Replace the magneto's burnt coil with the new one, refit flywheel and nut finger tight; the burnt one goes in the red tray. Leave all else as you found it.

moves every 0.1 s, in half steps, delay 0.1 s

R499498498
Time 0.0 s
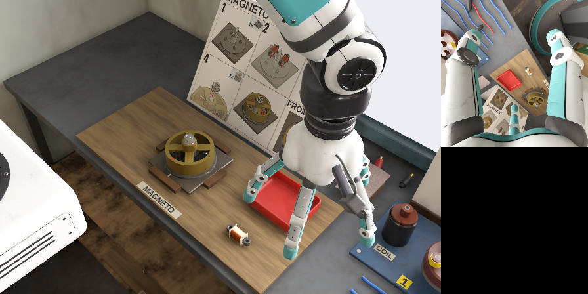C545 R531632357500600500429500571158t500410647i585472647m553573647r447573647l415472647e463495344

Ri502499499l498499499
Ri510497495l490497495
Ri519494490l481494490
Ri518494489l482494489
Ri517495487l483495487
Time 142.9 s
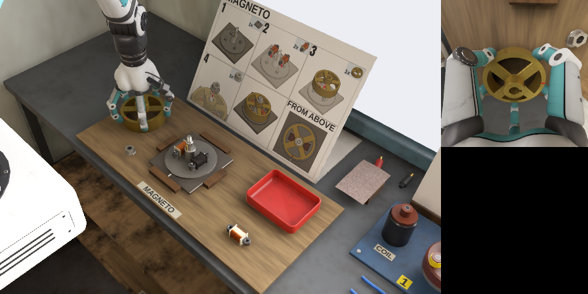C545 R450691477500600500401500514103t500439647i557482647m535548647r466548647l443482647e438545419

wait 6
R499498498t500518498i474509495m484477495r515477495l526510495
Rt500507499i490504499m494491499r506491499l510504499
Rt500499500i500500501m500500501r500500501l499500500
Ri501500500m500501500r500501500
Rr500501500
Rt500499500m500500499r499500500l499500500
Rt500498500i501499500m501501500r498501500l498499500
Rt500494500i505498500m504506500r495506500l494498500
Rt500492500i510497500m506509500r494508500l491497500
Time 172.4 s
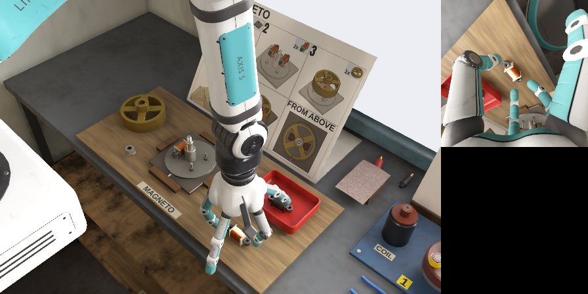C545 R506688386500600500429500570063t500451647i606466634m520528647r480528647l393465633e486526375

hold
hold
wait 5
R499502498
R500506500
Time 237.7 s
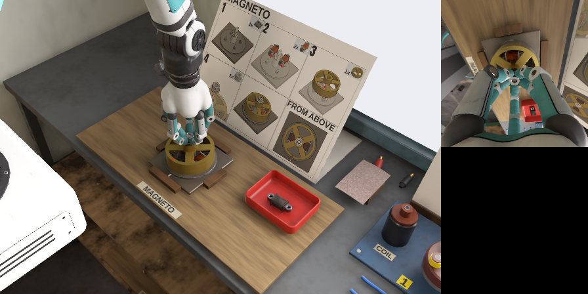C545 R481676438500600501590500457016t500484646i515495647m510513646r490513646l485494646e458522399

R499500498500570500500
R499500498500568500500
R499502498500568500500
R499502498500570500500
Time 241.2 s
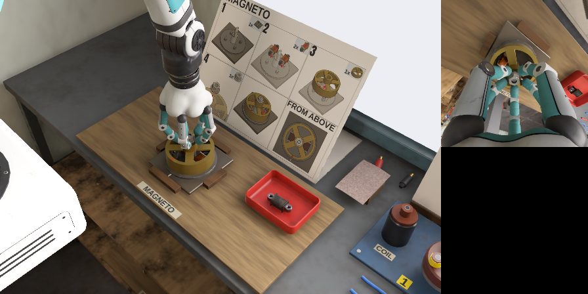C545 R481677438500600500562500422030t500477646i522493646m513519647r486519646l478493646e458522399

R501498497500398500500
R501498497500398500500
R501498497500400500500
R498498496500400500500
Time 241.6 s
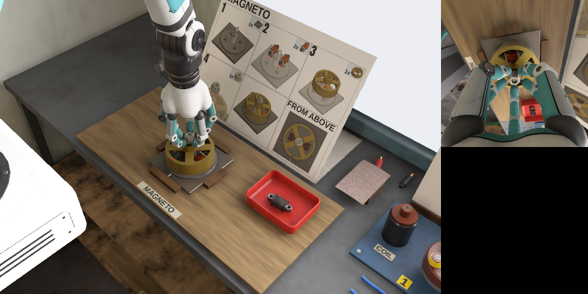C545 R481677438500600500599500487030t500477646i522493646m513519647r486519646l478493646e458522399

R499498498501398502500
R499498498501398502500
R501498497500398500500
R500498496500398500500
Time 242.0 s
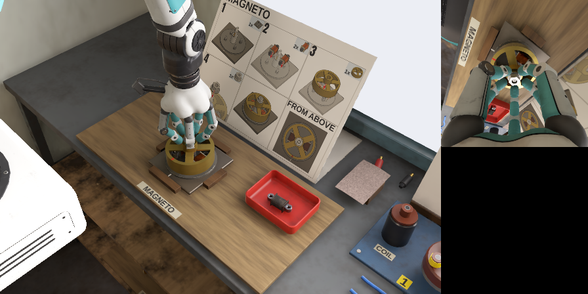C545 R481677438500600500581500559030t500477646i522493646m513519647r486519646l478493646e459522399

R501498497500396500500
R501500497500394500500
R499500498500394500500
R499498498500394500500
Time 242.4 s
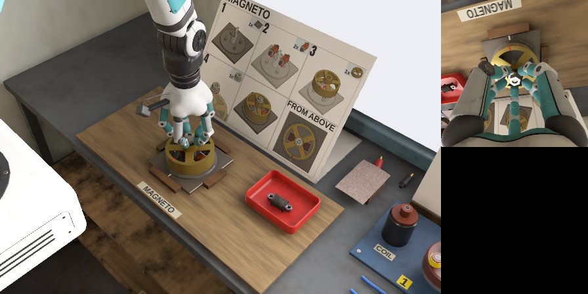C545 R481677438499600500514500599030t500477646i522493646m513519647r486519646l478493646e459522399

R501498497500394500500
R501498497500394500500
R499498498500394500500
R499498498500394500500
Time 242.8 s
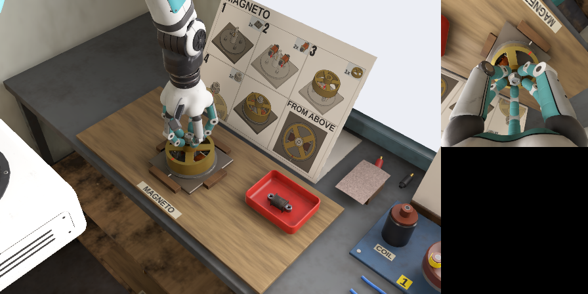C545 R481677438500600499439500579030t500477646i522493646m513519647r486519646l478493646e458522399

R499498498500394500500
R500498496500392500500
R500498496500392500500
R501498497501394502500
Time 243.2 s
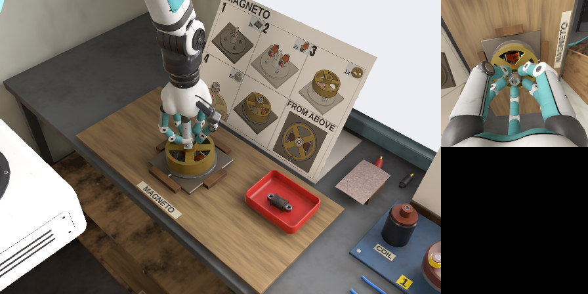C545 R481677438500600499401500510030t500477646i522493646m513519647r486519646l478493646e458522399

R499498498501394502500
R499498498502396499500
R499498498502430499500
R501498497500472500500
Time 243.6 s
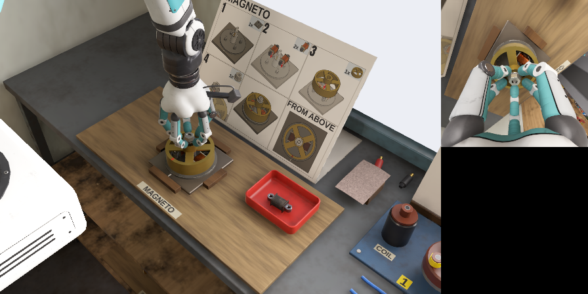C545 R481677438500600500417500444030t500477646i522493646m513519647r486519646l478493646e458522399

R501498497
hold
Ri499500500m499499500r500499500
Rt500503501i496501500m497496500r503497500l504501500
Rt500504501i495501500m497495500r503496500
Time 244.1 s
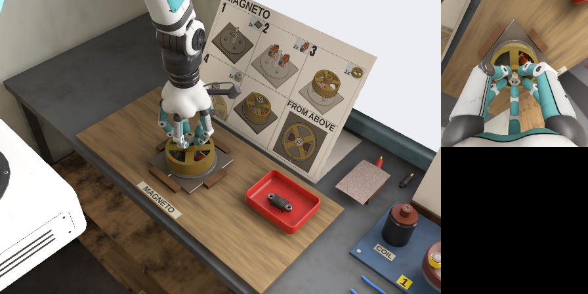C545 R481677438500600499418500442028t500478646i521494647m512518647r487518647l479493646e458522399

Rt500505500i495501500m497495500r503496500l504502500
Rt500506500i495501500m497495500r503496500l505502500
Rt500506500i495502500m500499499r503496500
Rt500501500i497501500r500500499l505502500
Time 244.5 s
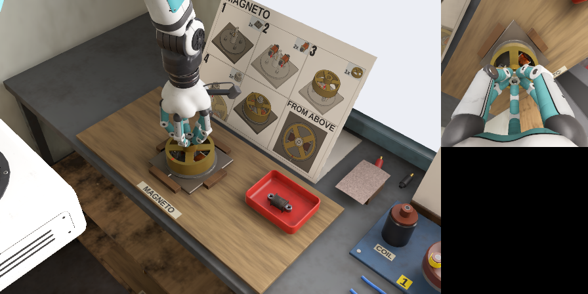C545 R481676438500600499418500442019t500484647i516495647m510514648r490515648l483495647e458522399

Rt500503498i496501498m496494497r503495497l504501498
Rt500506496i492502495m493491495r506491494l508502495
Rt500505497r506492495l507502495
Rm494493496
Ri495502497m495495497l507503496
Rl507504496
R499500498502502499500
R501500497502530499500
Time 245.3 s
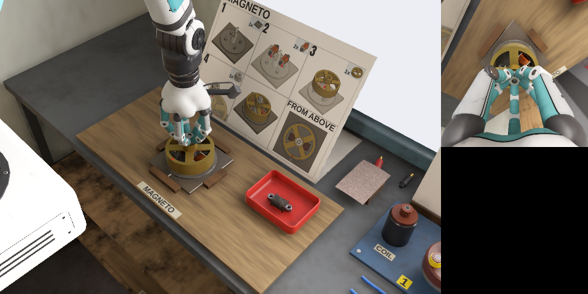C545 R481676438500600499418500443016t500484646i514495646m509512646r490514647l485494646e458522399

R501500497500568500500
R499500498500588500500
R499500498502594499500
R501500497502594499500i495503497m494496498r505492496l507503496
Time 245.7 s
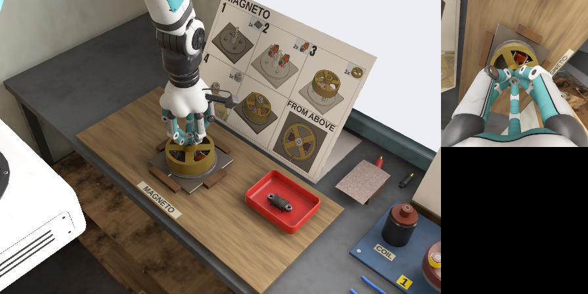C545 R481676438500600499401500489016t500484646i514494646m510512646r490514646l484495646e458522399

R501500497500594500500
R501500497500594500500
R501500497502594499500i495504497m493497497r505492495
R501500497502594499500
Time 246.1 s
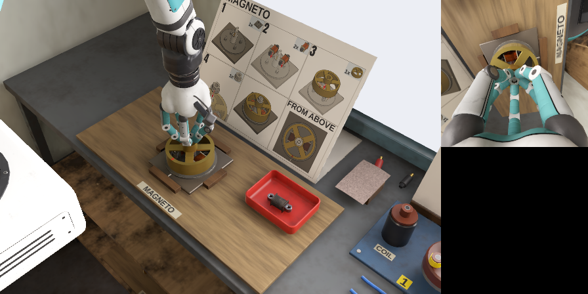C545 R481676438500600499417500556016t500484646i514494646m510511646r490514647l484495646e458522399

R501500497500594500500
R501500497500594500500
R501500497500592500500
R501500497500592500500
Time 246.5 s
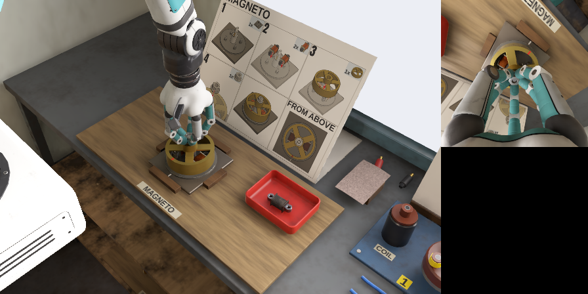C545 R481676438499600500473500596016t500484646i515495646m509512646r490514647l484495646e459522399

R500500496499592498500
R500500496499592498500
R500500496500592500500
R500500496500594500500
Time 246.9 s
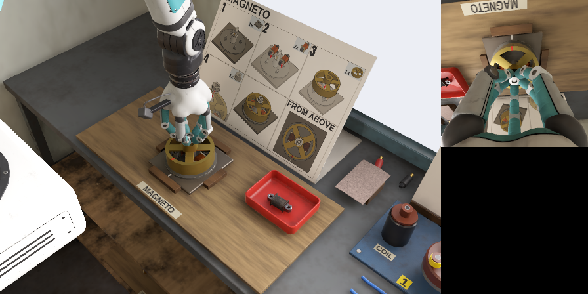C545 R481676438499600500540500591016t500484646i515495646m509512646r490514647l484495646e459522399

R500500496500594500500
R500500496500592500500
R501500497500592500500
R500500496500592500500
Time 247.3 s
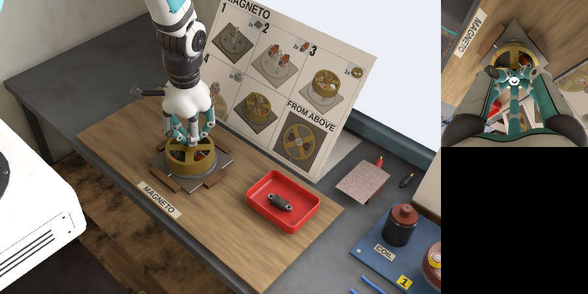C545 R481677438500600501590500544016t500484646i515495646m509512646r490514647l484495646e459522399

R500500496500592500500
R500500496498592501500
R500500496498592501500
R500500496500592500500
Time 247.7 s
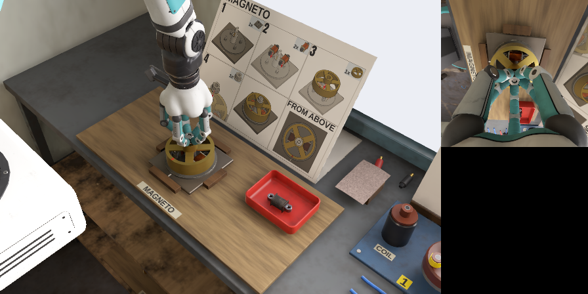C545 R481677438500600500597500476016t500484646i515495646m509512646r490513647l484495646e459522399

R500500496500592500500
R500500496500592500500
R498500496500594500500
R498500496500594500500
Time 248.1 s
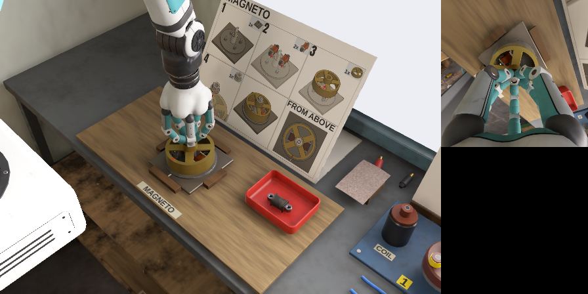C545 R481677438501600501559500419016t500484646i515495646m509512646r490513647l484494646e458522399

R500500496500590500500
R501500497500560500500t500505497i495502498r505492495
R499500498501524502500
hold
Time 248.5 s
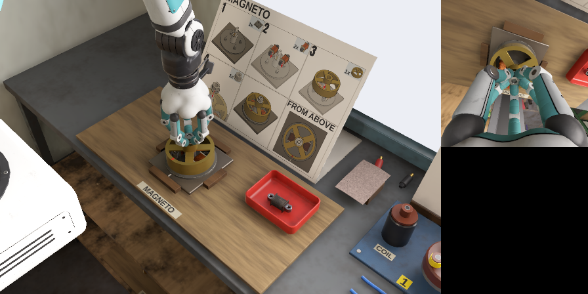C545 R481677438501600500509500400016t500484646i514495646m509512646r490513647l484494646e458522399

Rm494497498l508504495
hold
hold
hold
hold
